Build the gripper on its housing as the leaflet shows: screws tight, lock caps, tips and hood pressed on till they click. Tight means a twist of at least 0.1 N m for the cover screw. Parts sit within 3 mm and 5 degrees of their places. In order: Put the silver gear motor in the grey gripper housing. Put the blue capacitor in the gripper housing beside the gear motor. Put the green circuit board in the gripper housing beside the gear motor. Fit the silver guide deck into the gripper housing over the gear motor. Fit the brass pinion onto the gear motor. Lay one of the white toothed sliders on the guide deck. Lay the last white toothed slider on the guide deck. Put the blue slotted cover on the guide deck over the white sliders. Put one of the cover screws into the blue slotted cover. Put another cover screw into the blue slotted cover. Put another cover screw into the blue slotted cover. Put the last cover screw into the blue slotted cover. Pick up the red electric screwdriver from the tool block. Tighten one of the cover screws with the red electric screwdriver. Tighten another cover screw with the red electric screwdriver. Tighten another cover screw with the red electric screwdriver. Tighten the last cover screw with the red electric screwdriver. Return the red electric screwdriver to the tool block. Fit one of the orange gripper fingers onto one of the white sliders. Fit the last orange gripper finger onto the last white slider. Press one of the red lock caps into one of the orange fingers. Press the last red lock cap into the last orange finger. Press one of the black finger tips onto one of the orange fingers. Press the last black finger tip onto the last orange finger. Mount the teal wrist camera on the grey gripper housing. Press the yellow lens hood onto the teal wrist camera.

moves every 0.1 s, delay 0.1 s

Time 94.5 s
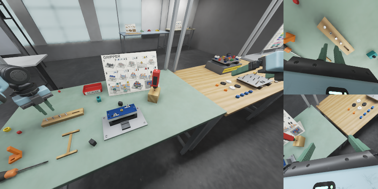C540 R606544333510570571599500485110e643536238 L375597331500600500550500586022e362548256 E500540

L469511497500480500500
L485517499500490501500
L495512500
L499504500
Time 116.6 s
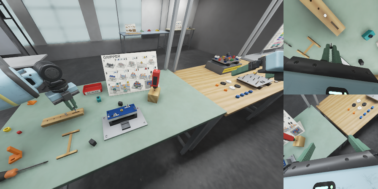C540 R606544334510570571599500485110e643536238 L411595336499600500562500579010e372548270 E500540

L551489498499518499500
L550490498500518500500e523495522
L551491498500518500500e525493522
L552491498500518500500
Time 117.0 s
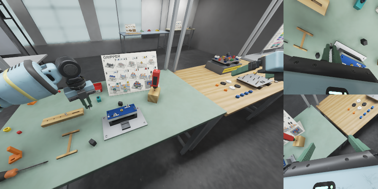C540 R606544334510570571599500485110e643536238 L433591335499600499581501559010e381547280 E500540

L547494497500516500500
L532503498500511500500
L515513499500505499500
L504512499500502499500
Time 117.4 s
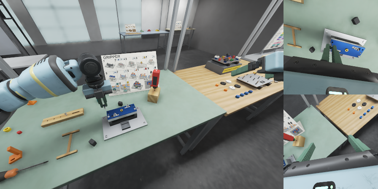C540 R606544334510570571599500485110e643536238 L452589334499600500592501539010e392546288 E500540

hold
L500500500500500500500
hold
hold
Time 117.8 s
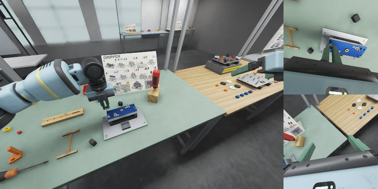C540 R606544334510570571599500485110e643536238 L454592334500600500593500537010e393548289 E500540

L500501500
L501502500
L501503499
L500504499
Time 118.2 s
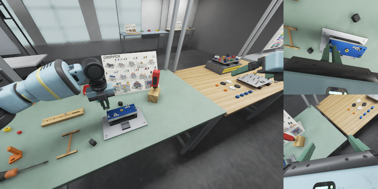C540 R606544334510570571599500485110e643536238 L454592334500600499593501537010e393548289 E500540

L499505500
L500505500
L500505500
L500505500
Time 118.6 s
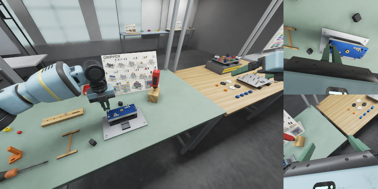C540 R606544334510570571599500485110e643536238 L454594334500600499593501537010e393549288 E500540

hold
hold
hold
L500505500501500501500
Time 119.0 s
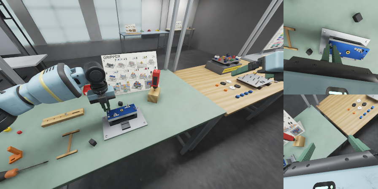C540 R606544334510570571599500485110e643536238 L454596334500600499593501537010e393550288 E500540

L500510500
L500512501
L500511501
L500507500
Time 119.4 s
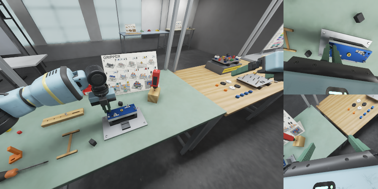C540 R606544334510570571599500485110e643536238 L454600334499600500593501537010e393551288 E500540

L500502500501500500514
L501501500501500500506
hold
hold
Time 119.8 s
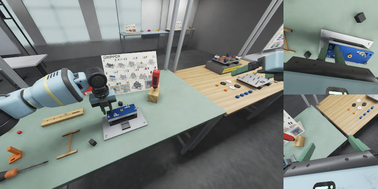C540 R606544334510570571599500485110e643536238 L454601334498600501593501537017e392552288 E500540

hold
hold
hold
L499487500
L495476501500499500506e498487500
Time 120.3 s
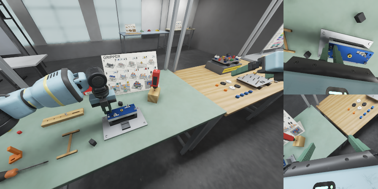C540 R606544334510570571599500485110e643536238 L454600334498600501593501537016e392552288 E500540

L480479503500495500500e488487493
L462489504499491500500e479493486
L452497504499489499500e474498481
L449502504500488499500e473501478
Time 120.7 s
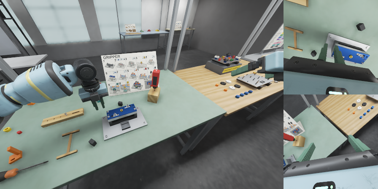C540 R606544334510570571599500485110e643536238 L442593335499600500589501546022e387548285 E500540

L450504504500487500500e476501479
L451505503500487500500e479500480
L450506504500487500500
L449505505500488500500
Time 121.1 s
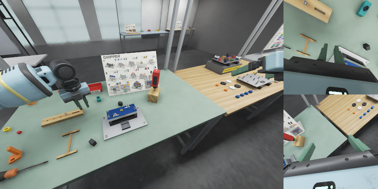C540 R606544334510570571599500485110e643536238 L420594337500600500578500562022e377548276 E500540

L448506505500488500500
L450505505500487500500
L450505505500487500500
L453507504500489500500e492498489
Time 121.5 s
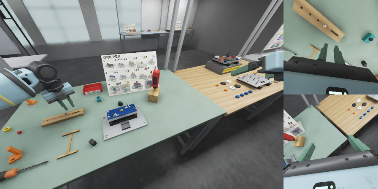C540 R606544334510570571599500485110e643536238 L398597339500600500565500576022e370549268 E500540

L467513502500493500500
L484516501501496501500
L496512500
L499504500
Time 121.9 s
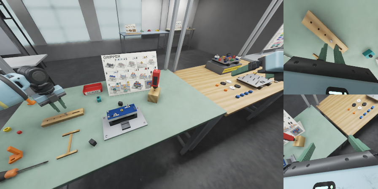C540 R606544334510570571599500485110e643536238 L386602340500600500557500582022e368550265 E500540

hold
hold
L500510501
L499519502
L499523501
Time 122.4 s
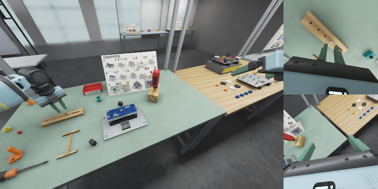C540 R606544334510570571599500485110e643536238 L386604340500600501557500582022e368551265 E500540

L500520500
L500512500
L500504500
hold
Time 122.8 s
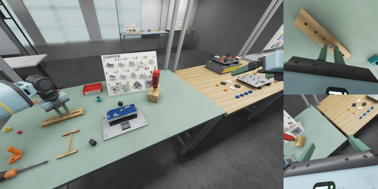C540 R606544334510570571599500485110e643536238 L385612340500600500557500582022e368554265 E500540

L500500500500500500478
hold
hold
hold
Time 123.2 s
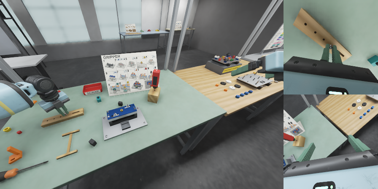C540 R606544334510570571599500485110e643536238 L385613340500600501557500582010e368554265 E500540

L500498500
L500488500
L500477501
L500474501
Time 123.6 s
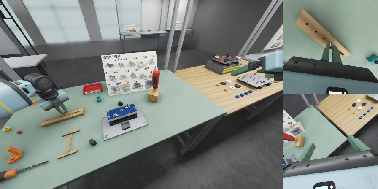C540 R606544334510570571599500485110e643536238 L385609340500600501557500582009e368553265 E500540

L500478500
L500487500
hold
hold
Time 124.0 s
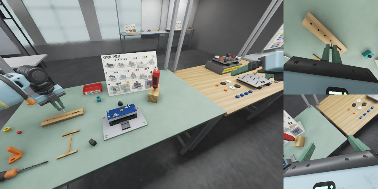C540 R606544334510570571599500485110e643536238 L385601341500600501557500582009e368550265 E500540

hold
L513498501499502500500
L527495503499505500500e507496510
L539492504500507500500e509496512
L546491503500507500500e512496516
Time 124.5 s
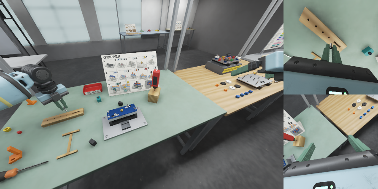C540 R606544334510570571599500485110e643536238 L391600341500600500560501580009e370550268 E500540

L550490503499508500500
L551490504499508500500
L551490505500508499500
L551492504500509500500
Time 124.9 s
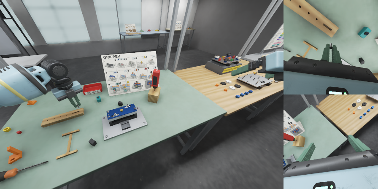C540 R606543333510570571599500485110e643536238 L412596343499600499569501573009e376548275 E500540

L551492503500509500500
L552492502500508500500e526495521
L551491501500508500500e527493520
L550490502499508500500e531494520
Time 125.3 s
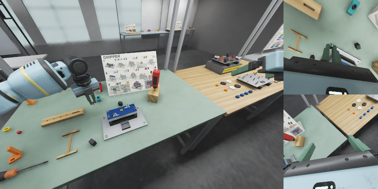C540 R606543333510570571599500485110e643536238 L435592344499600499578501563009e387547285 E500540

L550490503499508500500e535496520
L550490503500508500500e535494518
L551491503500509500500
L551490503500509500500
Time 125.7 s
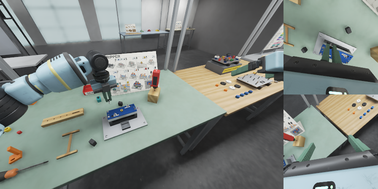C540 R606544334510570571599500485110e643536238 L457588345499600498585502553009e402545294 E500540

L550489504500508500500
L548492504500508500500
L539503504500506500500
L528514503501504500500
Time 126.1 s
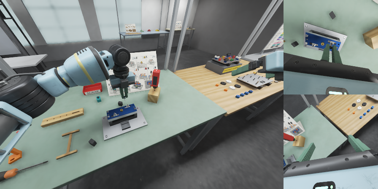C540 R606543333510570571599500485110e643536238 L479584346498600498591503541009e421542300 E500540

L515520502e511506501
L505519501500501499500
L501511501
L500505500
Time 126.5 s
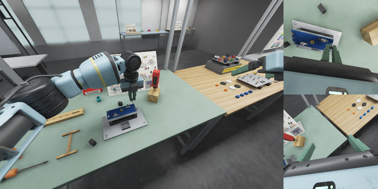C540 R606544334510570571599500485110e643536238 L487591347498600499593502538009e428545301 E500540

hold
hold
L500501500501500501500
L500502500501500502500
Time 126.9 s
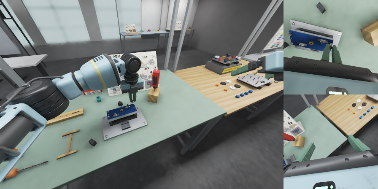C540 R606544334510570571599500485110e643536238 L487592347499600498593502537009e428546301 E500540

L500503499
L500504499
L500506500
L500505500
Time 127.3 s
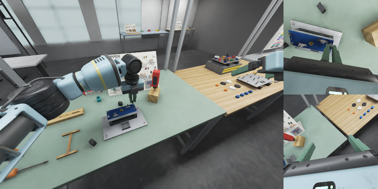C540 R606544334510570571599500485110e643536238 L487594347497600499593503537009e428546301 E500540

L500503500
hold
hold
hold
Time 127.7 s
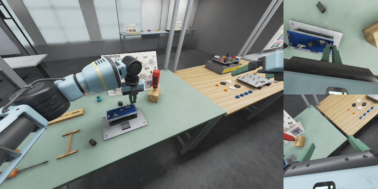C540 R606544334510570571599500485110e643536238 L487595347497600499593503537009e428547301 E500540

L500505500
L500510500500500501500
L499513500
L500512499
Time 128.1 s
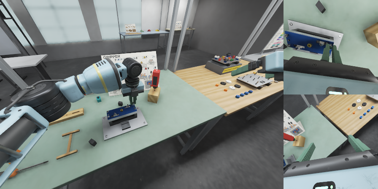C540 R606544334510570571599500485110e643536238 L487598347496600499593504537009e428548300 E500540

L499507499
L500502500500500500514
L500500499500500500506
hold
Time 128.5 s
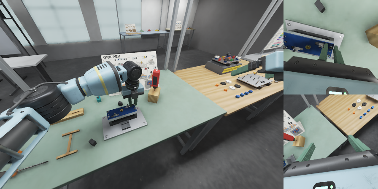C540 R606544334510570571599500485110e643536238 L487601347496600499593504537024e428550300 E500540

hold
L500500501
hold
hold
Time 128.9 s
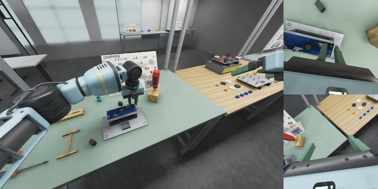C540 R606544334510570571599500485110e643536238 L487600347496600499593504537017e428550300 E500540

hold
hold
L500488500
L498477499
L484471498504501501500
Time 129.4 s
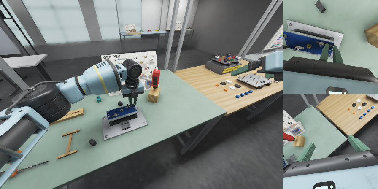C540 R606544334510570571599500485110e643536238 L487597347496600500593504537015e428549300 E500540

L468472496507503503500e466483495
L457471495509503503500e455482490
L454474494510503503500e454486487
L454477493510503503500e454488483
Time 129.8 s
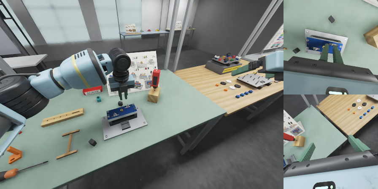C540 R606543334510570571599500485110e643536238 L472584345493599511594503534015e415542298 E500540

L454478491510504503500
L455477492511504503500
L456477493510503503500
L455476494510503503500
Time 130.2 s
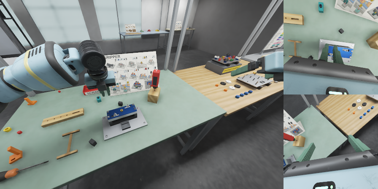C540 R606544334510570571599500485110e643536238 L452575342490595528596502529015e395538290 E500540

L454477495510503503500
L454477496511503503500e465492468
L455477495511503503500
L456476494511504502500
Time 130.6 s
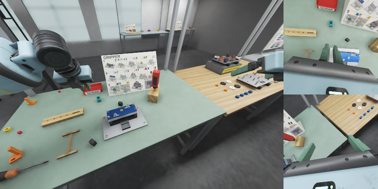C540 R606544334510570571599500485110e643536238 L432564340488589544597501525015e378535277 E500540

L456477493510504502500
L455477494511503502500
L455477494511503502500
L455476493511503502500
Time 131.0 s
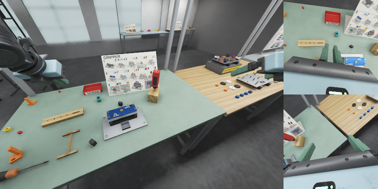C540 R606544334510570571599500485110e643536238 L412554337488580559598500520015e365536260 E500540

L457476493510503502500
L466481494508503501500
L476487496506502501500
L488493499
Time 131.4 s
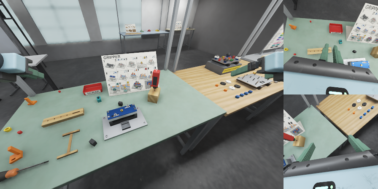C540 R606544334510570571599500485110e643536239 L396545334490571570599500515015e357538243 E500540

L497498500
hold
hold
hold
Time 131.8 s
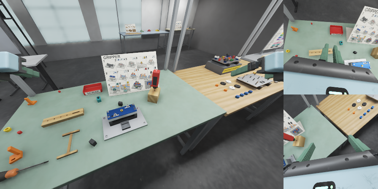C540 R606544334510570571599500485110e643536238 L394544334489570571599500515015e356538240 E500540

B502504504
B505511510
B508518516
B510524521
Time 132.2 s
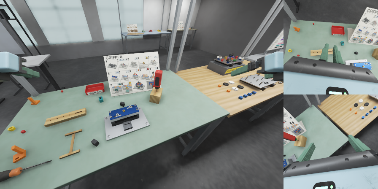C540 R606544334510570571599501485110e643536237 L394544334489570571599501515015e357538241 E500540

B512529526
B513532529
B514533530
B514532530
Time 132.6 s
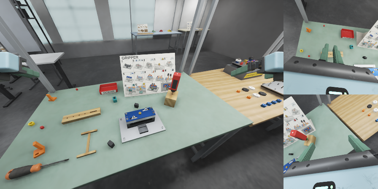C540 R606544334510570571599500485110e645536236 L394544334489570571599500515015e359538241 E500540

B513530527
B511525523
L501499499 B508520519
B505513513
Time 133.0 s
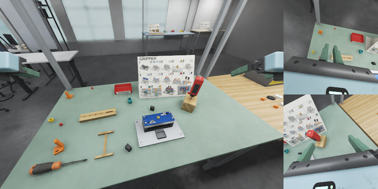C540 R606544334511570571599500485110e645536237 L394544334489570571599500515015e358538241 E500540

B503506505
hold
hold
hold
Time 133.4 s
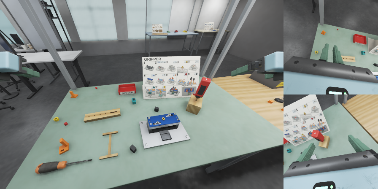C540 R606544334510570571599500485110e643536238 L394544334489570571599500515015e356538240 E500540

hold
hold
hold
hold
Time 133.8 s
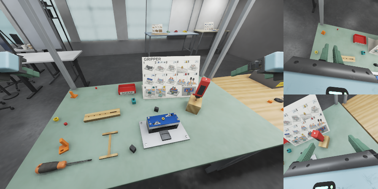C540 R606544334510570571599500485110e643536238 L394544334489570571599500515015e357538240 E500540

R495504508494503501460
R489508516486507503460
R482511524479510504466
R478513529475512506500
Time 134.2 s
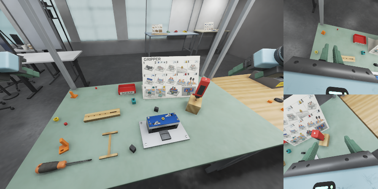C540 R603546338512579559598501478079e640534246 L394544334489570571599500515015e356538241 E500540

R478513529475513507500
R480512526476512508500
R481510523479511508500
R483509521483510507500
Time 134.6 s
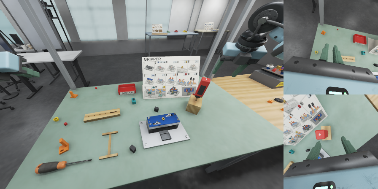C540 R593552350510597523592500461067e624527272 L394544334489570571599500515015e356538241 E500540

R485509520484509507500
R488511516488507506500
R492516510493504504500
R497516504497502502500
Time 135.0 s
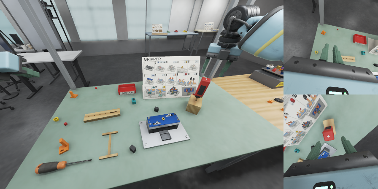C540 R587556358502600501587499450067e606525286 L394544334489570571599500515015e357538240 E500540

R500508501
hold
hold
hold
R501508503
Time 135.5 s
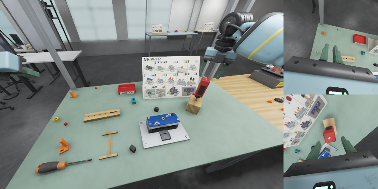C540 R587560359500600500586499449067e605527287 L394544334489570571599500515015e356538241 E500540

R501517505500501499500
R500523503
R499525501
R500528500
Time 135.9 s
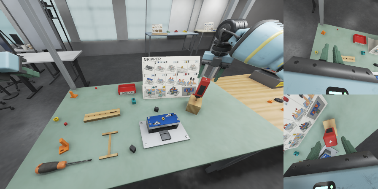C540 R587566360501600500586499449067e605530288 L394544334489570571599500515015e356538240 E500540

R500527499
R500524500
R500519500
R500511500
